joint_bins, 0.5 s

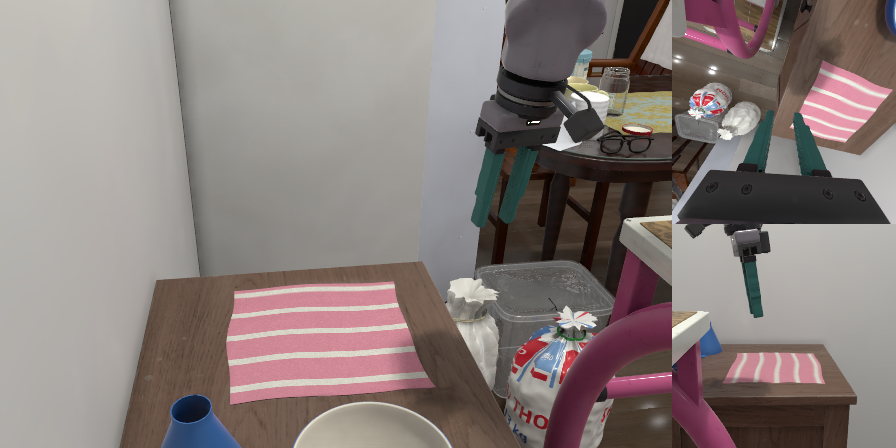R joints -77 26 -7 132 -17 19 64, 388 312 985, 14 7 -99, -23 97 4, 28. Camera -235 589 1304, 88 -13 -45, -14 -99 0

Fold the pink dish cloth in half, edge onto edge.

43 178 69 119 118 61 167 89
